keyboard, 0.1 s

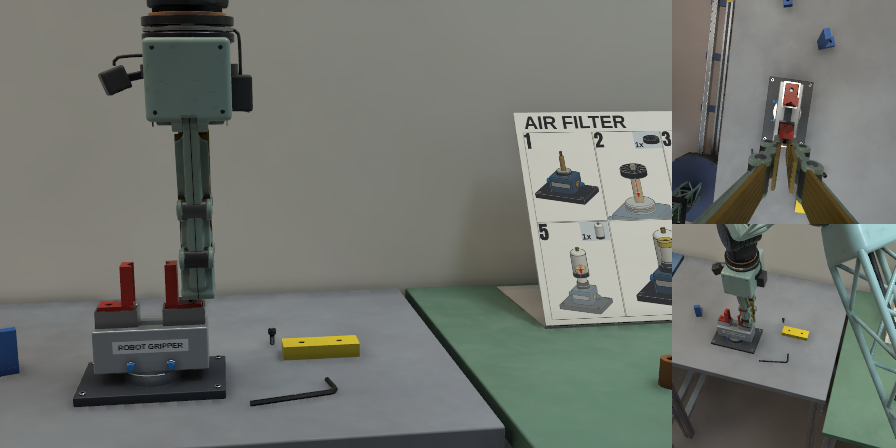R -144 218 820, 0 100 0, -14 0 99, 8. Camera 336, 0 20 98, 100 0 0

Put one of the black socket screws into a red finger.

> z19
